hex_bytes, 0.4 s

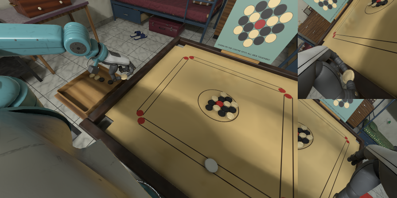R 398 273 51, 0 100 0, 67 0 74, 96, tips 15 -12 123, 21 106 124, 4 106 125. L -107 375 387, 1 100 0, -83 1 -55, 14, tips 17 -26 106, 17 -66 108, 7 -44 64. Camera 1144, 0 81 59, 100 0 0

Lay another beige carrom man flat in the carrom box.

8008008008008008000008008008008008008008008008004F8A199F67F87FC52DE3C800800800800800800800800800
